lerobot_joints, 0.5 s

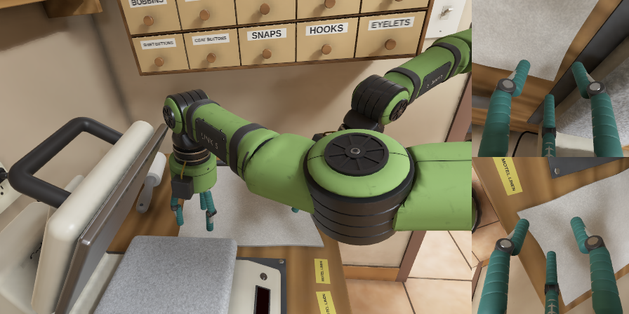R joints 88 -22 -98 63 -99 59 -67, 439 287 957, 19 40 -90, 39 81 44, 58. L joints 79 45 -73 47 71 -89 100, 587 460 949, 4 11 -99, -99 -16 -6, 58. Torso joints 755. Camera 191 610 1363, 69 -45 -56, -61 -79 -11
{"right_j1.pos": 87.5, "right_j2.pos": -21.6, "right_j3.pos": -97.8, "right_j4.pos": 62.6, "right_j5.pos": -98.8, "right_j6.pos": 58.5, "right_j7.pos": -66.8, "right_grip.pos": 57, "left_j1.pos": 78.7, "left_j2.pos": 45.4, "left_j3.pos": -72.7, "left_j4.pos": 47.4, "left_j5.pos": 71.4, "left_j6.pos": -89.0, "left_j7.pos": 99.8, "left_grip.pos": 57, "t1.pos": 754.8}

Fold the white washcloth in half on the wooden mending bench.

{"right_j1.pos": 86.5, "right_j2.pos": -21.7, "right_j3.pos": -98.7, "right_j4.pos": 62.2, "right_j5.pos": -99.4, "right_j6.pos": 57.7, "right_j7.pos": -66.8, "right_grip.pos": 49, "left_j1.pos": 78.1, "left_j2.pos": 43.9, "left_j3.pos": -72.7, "left_j4.pos": 44.3, "left_j5.pos": 71.1, "left_j6.pos": -87.6, "left_j7.pos": 98.4, "left_grip.pos": 49, "t1.pos": 754.8}
